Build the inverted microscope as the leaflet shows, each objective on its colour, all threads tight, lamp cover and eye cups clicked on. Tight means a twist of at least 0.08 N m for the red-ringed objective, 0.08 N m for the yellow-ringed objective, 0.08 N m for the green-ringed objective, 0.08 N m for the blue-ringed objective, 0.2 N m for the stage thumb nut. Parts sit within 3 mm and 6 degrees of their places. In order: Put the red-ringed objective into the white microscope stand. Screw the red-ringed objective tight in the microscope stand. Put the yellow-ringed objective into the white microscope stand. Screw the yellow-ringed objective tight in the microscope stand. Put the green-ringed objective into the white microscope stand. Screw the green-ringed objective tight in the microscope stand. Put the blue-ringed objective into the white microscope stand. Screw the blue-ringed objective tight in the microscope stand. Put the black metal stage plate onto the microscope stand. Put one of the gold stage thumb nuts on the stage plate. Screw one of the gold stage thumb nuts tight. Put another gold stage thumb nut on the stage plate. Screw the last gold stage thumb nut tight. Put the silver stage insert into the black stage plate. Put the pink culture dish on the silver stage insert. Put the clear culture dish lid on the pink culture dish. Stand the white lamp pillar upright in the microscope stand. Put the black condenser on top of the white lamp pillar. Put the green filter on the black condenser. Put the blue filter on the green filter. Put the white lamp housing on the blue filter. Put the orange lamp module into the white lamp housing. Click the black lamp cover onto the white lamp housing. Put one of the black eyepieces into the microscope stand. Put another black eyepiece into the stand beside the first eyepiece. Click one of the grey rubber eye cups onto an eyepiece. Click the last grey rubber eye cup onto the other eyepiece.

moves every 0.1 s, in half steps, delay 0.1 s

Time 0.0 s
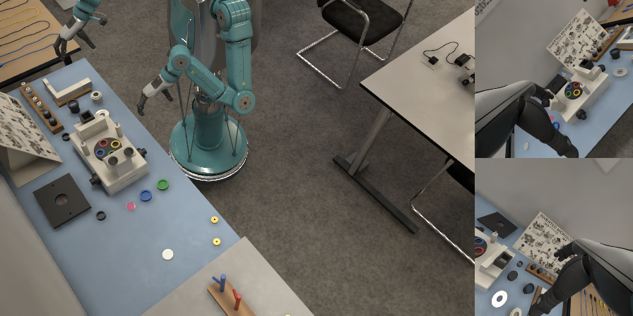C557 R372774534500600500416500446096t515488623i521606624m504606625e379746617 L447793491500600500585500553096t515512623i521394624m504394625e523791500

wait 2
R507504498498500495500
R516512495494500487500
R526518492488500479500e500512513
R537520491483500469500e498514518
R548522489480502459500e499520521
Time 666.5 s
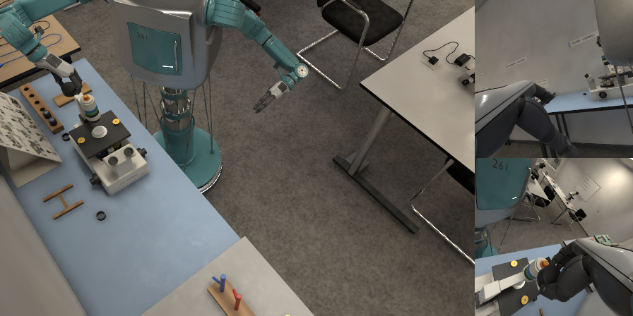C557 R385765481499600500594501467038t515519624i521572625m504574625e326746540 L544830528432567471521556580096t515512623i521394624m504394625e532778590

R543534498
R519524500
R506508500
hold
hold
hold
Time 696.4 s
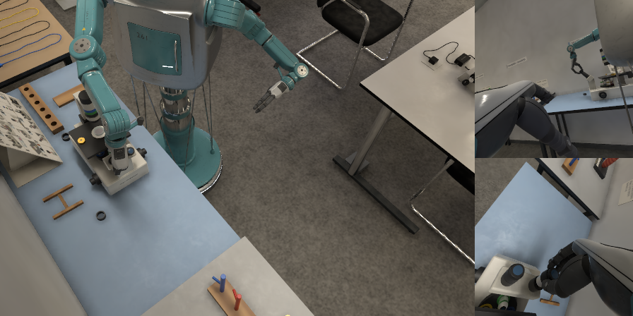C557 R419804438463582544521553418021t515528624i522564625m503565626e396742499 L544829528432567471521556580096t515512623i521394624m504394625e532778590

hold
R498502499
R496504499498500499500
R496504501496498501500
R493506502
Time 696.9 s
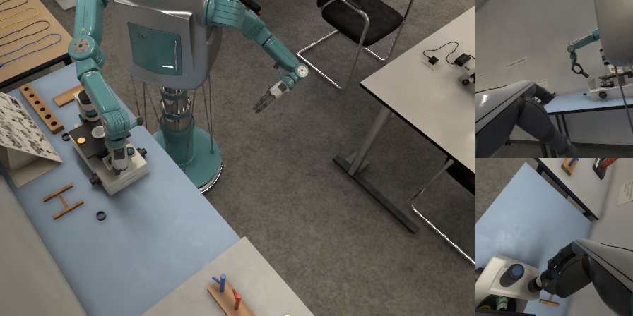C557 R418805437462583542522552417021t515528624i522564625m503565626e394742499 L544829528432567471521556580096t515512623i521394624m504394625e532778590

R494506504
R495506502
R497504503
R494508504
R494510506
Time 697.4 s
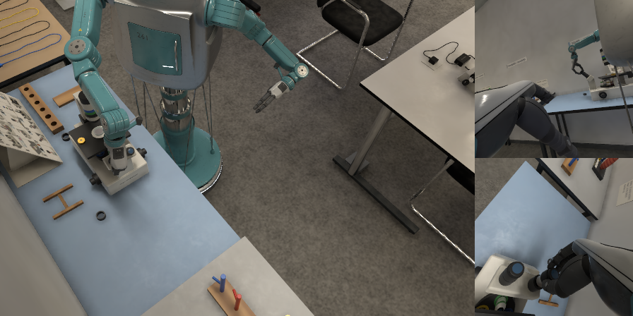C557 R418806438462583541522551417021t515528624i522564625m503565625e392743499 L545830528432567471521556580096t515512623i521394624m504394625e532778590

R498500499
hold
R498500499
hold
hold
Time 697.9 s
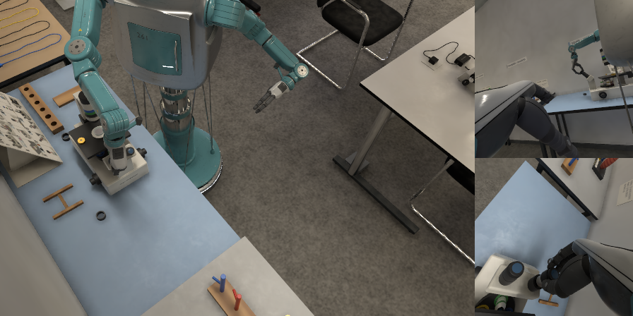C557 R417806438462583542522551417021t515528624i522564625m503565625e392743499 L544829528432567471521556580096t515512623i521394624m504394625e532778590

hold
R501496498
R504492495
R504492495
R503496499
hold
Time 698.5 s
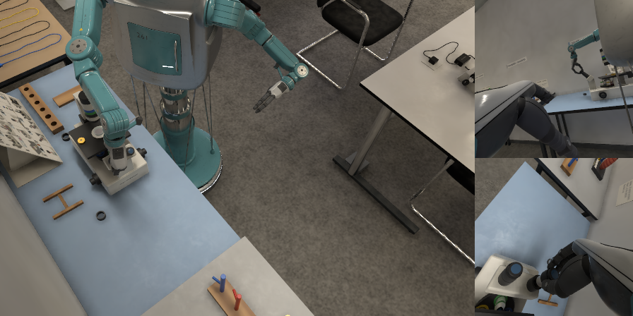C557 R418804437462583542522552417021t515528624i522564625m503565625e394742499 L544829528432567471521556580096t515512623i521394624m504394625e532778590

hold
Rt501518495i499489496
hold
hold
R499500502
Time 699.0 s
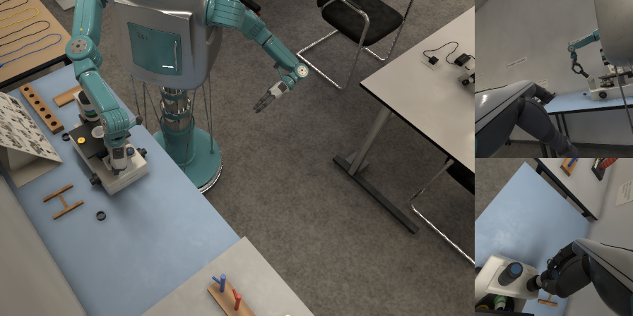C557 R418804437462583542522552417021t515528624i522564625m503565625e394742499 L544829528432567471521556580096t515512623i521394624m504394625e532778590

R501504504504502499500
R500506506
R500506506
R497504503
R495504502
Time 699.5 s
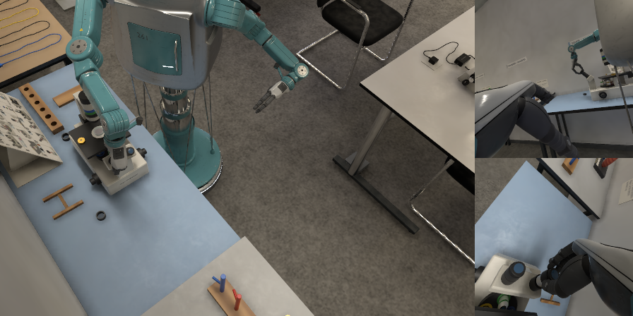C557 R418806438463582543521553418021t515528624i522564625m503565625e393743499 L544829528432567471521556580096t515512623i521394624m504394625e532778590

R497506503
R498508506
R498508506
R496508505
R494508504
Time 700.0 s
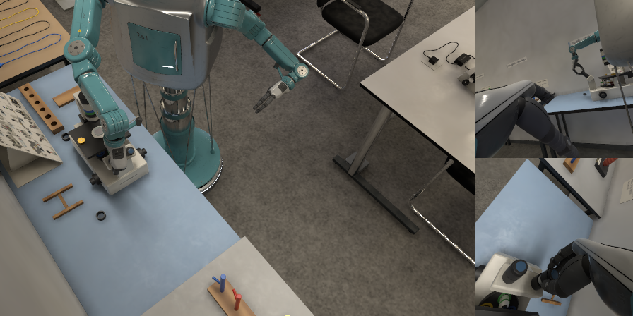C557 R417808440463582543521553418021t515528624i522564625m503565625e391745499 L544829528432567471521556580096t515512623i521394624m504394625e532778590

R496508505
R496510505
R496510505
R496508505
R497506503
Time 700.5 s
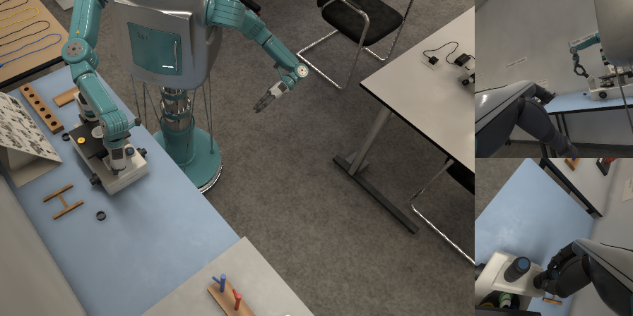C557 R416810441463582543521553418021t515528624i522564625m503565625e389746500 L544829528432567471521556580096t515512623i521394624m504394625e532778590

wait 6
Rt500509498i499494499m501496499
Rt501500500i500499500m500499500
Rt500499500i500501500m500501500
R499502502t500499500i500502500m500502500
Rt500498500i500502500m500502500
Rt500497500i500503500m500503500
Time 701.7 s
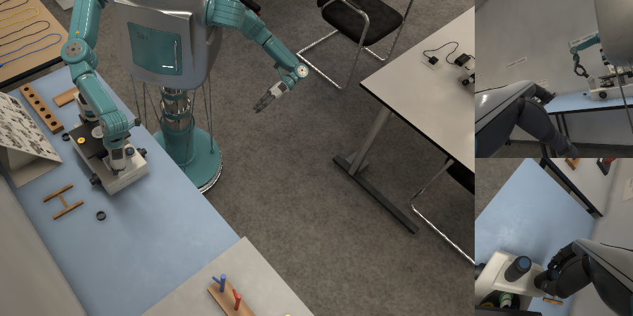C557 R415811441463582543521553418026t515526624i522567625m503568626e388747500 L544829528432567471521556580096t515512623i521394624m504394625e532778590

Rt500492500i500509500m500509500
Rm500508500
Rm501505500
Rt500498500i499502500
hold
hold
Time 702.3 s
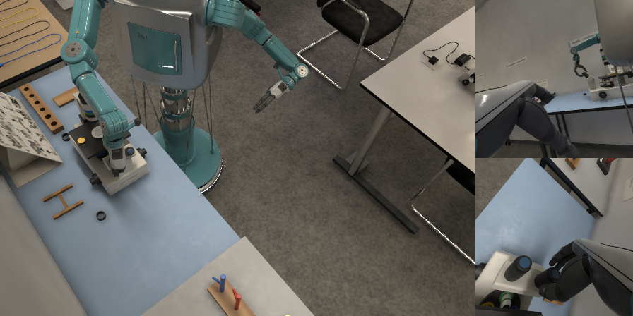C557 R415811441463582543521553418042t515518624i521575625m504576626e388747500 L544829528432567471521556580096t515512623i521394624m504394625e532778590

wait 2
R506488494
R510476489
R510468484
R502466488500502500500
R477460494496504499500
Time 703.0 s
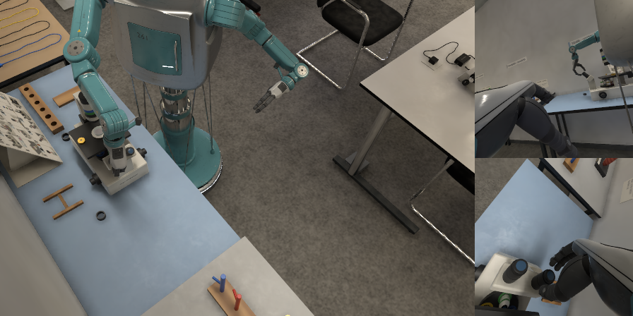C557 R417805439463582544521553418042t515518624i521575625m504576626e392743499 L544829528432567471521556580096t515512623i521394624m504394625e532778590

R448456503493504496500e416480499
R417454514491506495500e380478510
R402456521491508495500
R397464528491510495500
R400470533489510494500
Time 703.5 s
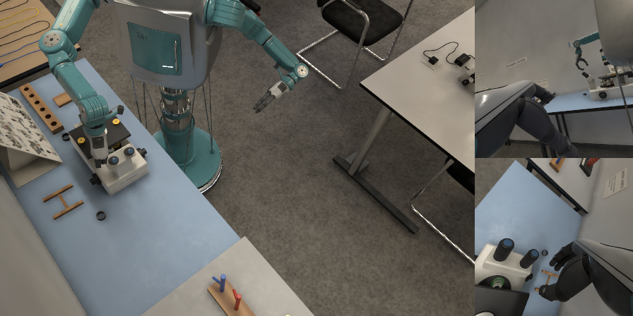C557 R399794441468586539518546413042t515518624i521575625m504576626e364739503 L544829528432567471521556580096t515512623i521394624m504394625e532778590

R400476538490510492500
R402482540490510492500
R406490546489510494500
R410500554487510494500e411502580
R415512562488512492500e416504592
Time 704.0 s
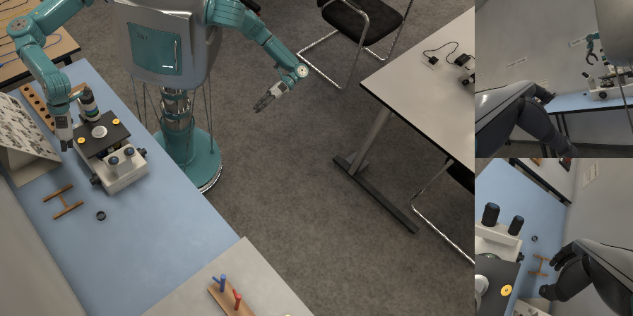C557 R374790452477592531513535407042t515518624i521575625m504576626e337740521 L544829528432567471521556580096t515512623i521394624m504394625e532778590

R420522568488512492500
R427536570489510494500
R433548572489510494500
R443562574488512492500
R453570577488512492500
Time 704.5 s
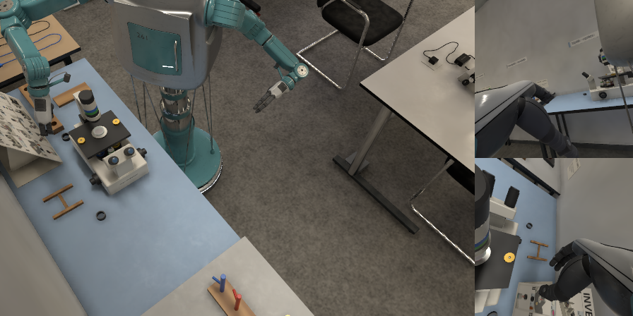C557 R354799470486597522505523403042t515518624i521575625m504576626e321743549 L544829528432567471521556580096t515512623i521394624m504394625e532778590

R462576574487510494500
R470578570487510494500
R475584566487510494500
R481590563487510494500
R484592560487510494500
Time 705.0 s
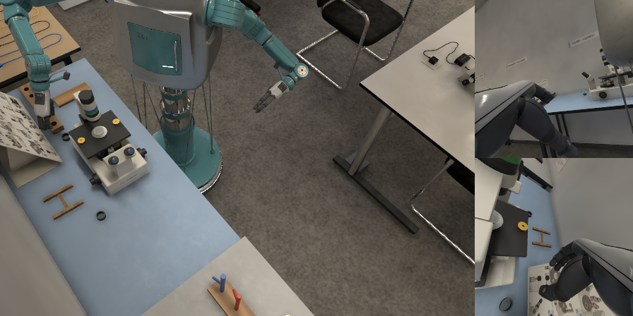C557 R346817487493599512497512401042t515518624i521575625m504576626e318744567 L544829528432567471521556580096t515512623i521394624m504394625e532778590

R488592555489508494500
R492590548491508495500
R496586543491508495500
R498572531493506496500e509528505
R500554519494504498500
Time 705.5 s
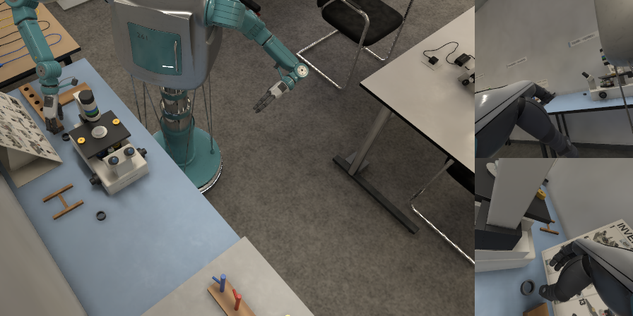C557 R344843502499600503489502401042t515518624i521575625m504576626e319751576 L544829528432567471521556580096t515512623i521394624m504394625e532778590

R500528506496502499500
R501510503
hold
hold
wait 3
R499522496t500495500i500505500m500505499
